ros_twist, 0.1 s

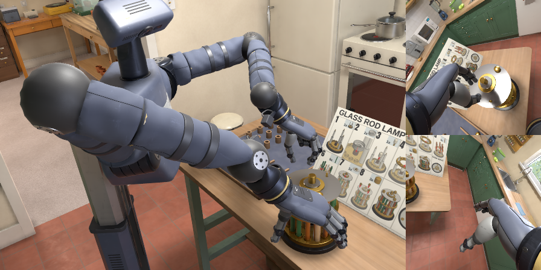R 413 -372 340, 0 0 -100, 100 0 0, 96, tips 15 -12 123, 21 106 124, 4 106 125, -13 107 122, -28 104 102. L 480 1 265, 0 0 -100, -98 21 0, 30, tips 15 -24 124, 23 -69 125, 6 -70 125, -10 -41 66, -22 -39 59. Base. Camera 287 -917 892, -8 87 -49, 99 3 -11

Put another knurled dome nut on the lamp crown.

right_twist: {linear: {x: 0.000, y: 0.000, z: 0.000}, angular: {x: 0.00, y: 0.00, z: 0.00}}
right_gripper: {position: 0.096}
right_thumb: {thumb_x: 0.000, thumb_y: 0.000, thumb_z: 0.000}
right_index: {index_x: 0.000, index_y: 0.000, index_z: 0.000}
right_middle: {middle_x: 0.000, middle_y: 0.000, middle_z: 0.000}
right_ring: {ring_x: 0.000, ring_y: 0.000, ring_z: 0.000}
right_little: {little_x: 0.000, little_y: 0.000, little_z: 0.000}
left_twist: {linear: {x: -0.056, y: 0.141, z: -0.013}, angular: {x: 0.00, y: -0.04, z: 0.62}}
left_gripper: {position: 0.030}
left_thumb: {thumb_x: 0.000, thumb_y: 0.000, thumb_z: 0.000}
left_index: {index_x: 0.000, index_y: 0.000, index_z: 0.000}
left_middle: {middle_x: 0.000, middle_y: 0.000, middle_z: 0.000}
left_ring: {ring_x: 0.000, ring_y: 0.000, ring_z: 0.000}
left_little: {little_x: 0.000, little_y: 0.000, little_z: 0.000}
cmd_vel: {linear: {x: 0.000, y: 0.000}, angular: {z: 0.00}}
